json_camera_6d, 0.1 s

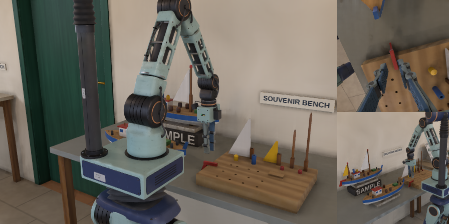R 173 149 1453, 4 97 24, 57 -22 79, 28. Base. Camera 609, -1 -96 -26
{"arm": {"position": [0.173, 0.149, 1.453], "rotation": [-0.819, -0.105, 0.565, 0.573, -0.222, 0.789], "gripper": 0.028}, "base": [0.000, 0.000, 0.000]}

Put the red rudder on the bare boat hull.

{"arm": {"position": [0.180, 0.172, 1.457], "rotation": [-0.818, -0.099, 0.566, 0.572, -0.226, 0.788], "gripper": 0.028}, "base": [0.000, 0.000, 0.000]}
